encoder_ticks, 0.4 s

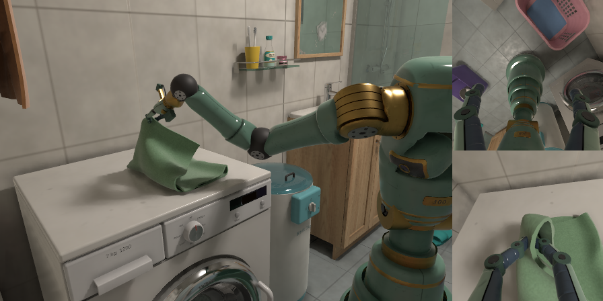R joints -44 41 112 91 9 -92 135, -136 -673 1025, -46 -68 -57, -77 63 -13, 0, tips 0 -1 97, 0 4 97. L joints 100 18 -69 102 -82 111 -4, 358 -3 1022, 0 0 -100, 0 -100 0, 83, tips 0 50 96, 0 -49 97. Torso joints 311. Camera 711 -394 1204, -95 -8 -30, -7 100 -3
1542,2513,3324,3088,2150,1002,3585,0,0,-1,97,0,4,97,3186,2253,1264,3205,1119,3311,2001,83,0,50,96,0,-49,97,311

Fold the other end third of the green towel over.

1579,2458,3366,3145,2165,1020,3586,0,0,26,73,0,-33,59,3186,2253,1264,3204,1119,3311,2000,83,0,50,96,0,-49,97,311
